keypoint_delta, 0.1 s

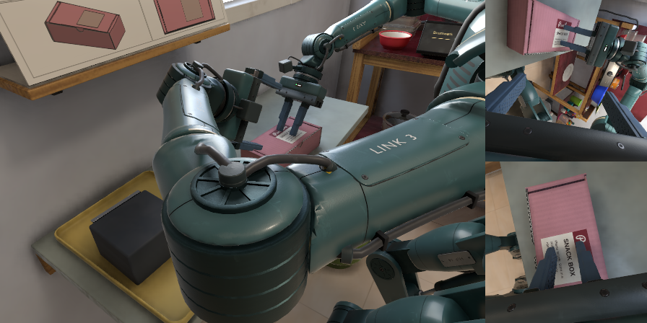R 105 402 712, -35 84 -41, -77 0 64, 28. L 37 286 558, 59 52 62, 32 -85 42, 110. Base. Camera 475, -1 58 82, 100 2 0

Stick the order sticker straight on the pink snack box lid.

R500499500502500501502500501 L500500500
